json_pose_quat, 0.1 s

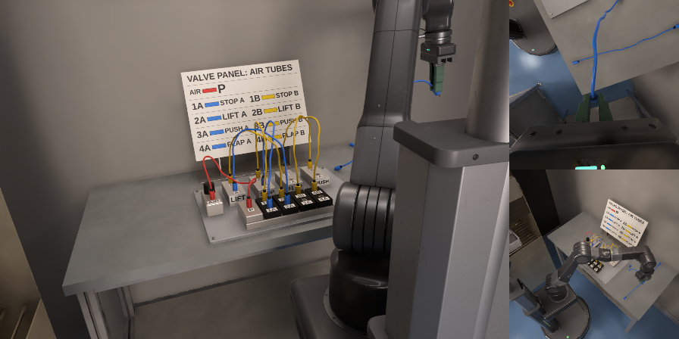R 539 -396 300, 0 -9 -100, 99 -13 2, 13. Base. Camera -451 244 523, 92 -9 -38, -13 -99 -7
{"arm": {"position": [0.539, -0.396, 0.300], "rotation": [0.035, 0.750, 0.660, -0.028], "gripper": 0.013}, "base": [0.000, 0.000, 0.000]}

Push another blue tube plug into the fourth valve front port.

{"arm": {"position": [0.498, -0.351, 0.295], "rotation": [-0.019, 0.787, 0.616, 0.026], "gripper": 0.000}}
